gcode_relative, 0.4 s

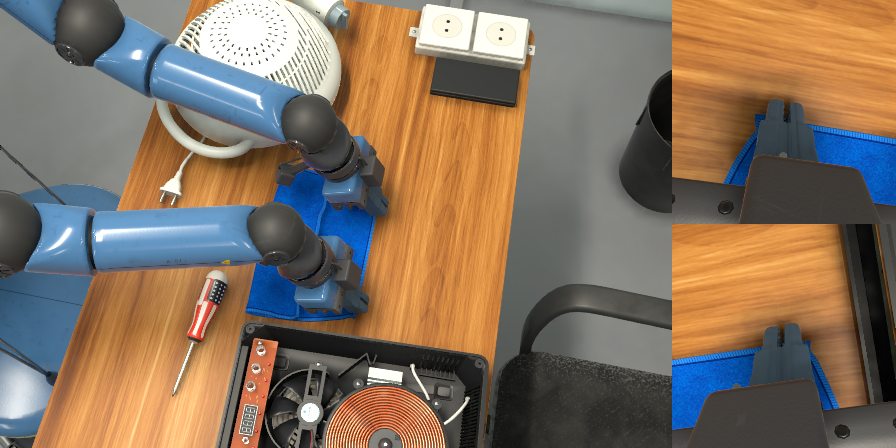R 744 -55 19, 46 1 -89, 1 -100 -1, 3. L 744 103 19, 43 0 -90, 1 -100 0, 3. Camera 809 -438 1108, -10 41 -90, 98 20 -1

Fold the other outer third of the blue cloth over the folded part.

T1 G91 G1 X-2.7 Y0.6 Z14.9 A0.0 B0.0 C0.0 S0.0
T2 G91 G1 X-3.6 Y-0.7 Z14.9 A0.6 B-0.3 C-0.1 S0.0
